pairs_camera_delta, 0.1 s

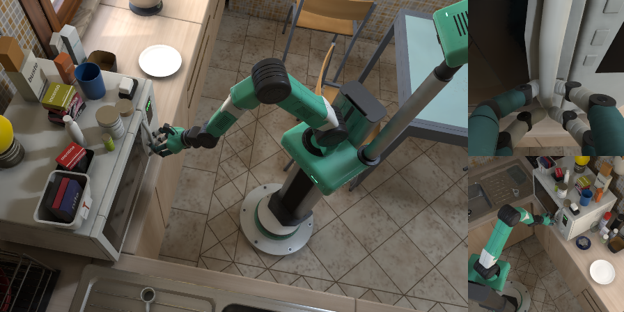R -296 -44 1344, -86 11 50, 16 -87 47, 4, tips 19 -10 146, 18 11 146, -18 10 147, -18 -8 146. Camera 1368, 10 -46 -88

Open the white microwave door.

position x=+6 y=+2 z=+0 rotation rx=+0.3 ry=+0.2 rz=+1.1 grip=-4 thumb thumb_x=+0 thumb_y=+18 thumb_z=-9 index index_x=+0 index_y=-27 index_z=-14 middle middle_x=+0 middle_y=-28 middle_z=-16 ring ring_x=+0 ring_y=+26 ring_z=-15
